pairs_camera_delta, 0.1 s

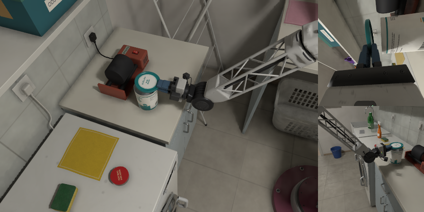R 5 -87 1042, -96 -26 11, -5 54 84, 9. Camera 957, -6 -57 -82

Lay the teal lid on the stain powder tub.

position x=+0 y=+8 z=+9 grip=-9
